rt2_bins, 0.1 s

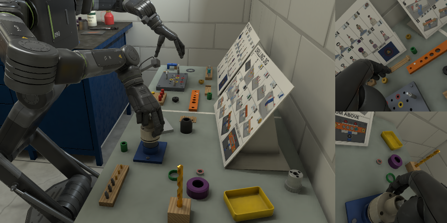R 439 -253 893, 0 0 -100, 70 -72 0, 53, tips 16 10 125, 24 77 126, 6 78 125, -10 43 56, -22 42 51. L 430 271 971, 0 0 -100, -100 0 0, 96, tips 15 12 123, 21 -106 124, 4 -106 125, -13 -107 122, -28 -104 102. Base. Camera 589 -980 1334, -12 88 -46, 99 13 -1

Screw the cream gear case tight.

0 128 129 128 129 127 147 111 128 128 128 128 128 128 128 128 128 128 128 128 128 128 128 128 128 128 128 128 128 0 128 128 128 128 128 128 128 128 128 128 128 128 128 128 128 128 128 128
